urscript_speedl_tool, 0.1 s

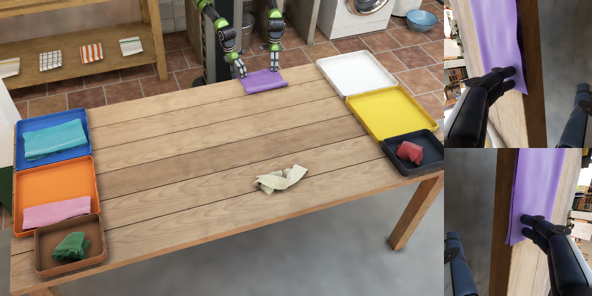R 101 1385 1768, 48 62 -63, 38 -79 -49, 92, tips 0 -97 132, 12 12 147, -12 13 148. L 275 1386 1824, -4 62 -79, 3 79 62, 91, tips 0 97 132, 12 -12 147, -12 -11 147. Base. Camera 1393, 0 74 67, 100 0 0

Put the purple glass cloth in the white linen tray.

speedl(in_tool([-0.002, -0.006, -0.008, 0.00, 0.00, 0.00]), a=5) # right
rq_move(73) # right
set_thumb([0.000, 0.000, 0.000]) # right
set_index([0.000, 0.000, 0.000]) # right
set_middle([0.000, 0.000, 0.000]) # right
speedl(in_tool([0.003, 0.007, -0.008, 0.00, 0.00, 0.00]), a=5) # left
rq_move(73) # left
set_thumb([0.000, 0.000, 0.000]) # left
set_index([0.000, 0.000, 0.000]) # left
set_middle([0.000, 0.000, 0.000]) # left
set_base([0.000, 0.000, 0.00])
